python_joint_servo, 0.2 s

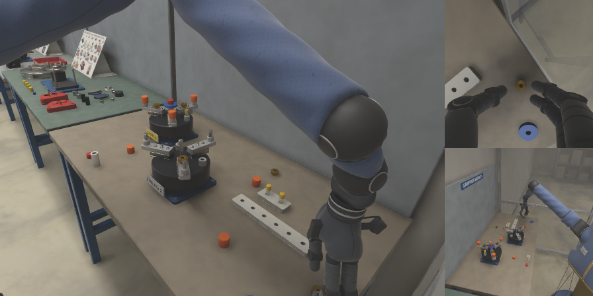R joints 131 45 100 82 52 33 -67, 280 -1058 53, 1 0 -100, -93 -37 -1, 45, tips 0 -35 176, 15 33 178, -15 34 178. Torso joints 574. Base. Camera -134 -969 540, 83 27 -48, 34 -94 5
arm.servo_j([2.295, 0.779, 1.746, 1.428, 0.908, 0.574, -1.177])
arm.gripper.move(0.045)
arm.move_thumb(0.000, -0.035, 0.176)
arm.move_index(0.015, 0.033, 0.178)
arm.move_middle(-0.015, 0.034, 0.178)
torso.move(0.574)
base.move(0.000, 0.000, 0.000)

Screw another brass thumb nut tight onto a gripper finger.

arm.servo_j([2.290, 0.782, 1.750, 1.427, 0.906, 0.570, -1.177])
arm.gripper.move(0.044)
arm.move_thumb(0.000, -0.032, 0.176)
arm.move_index(0.015, 0.031, 0.178)
arm.move_middle(-0.015, 0.031, 0.178)
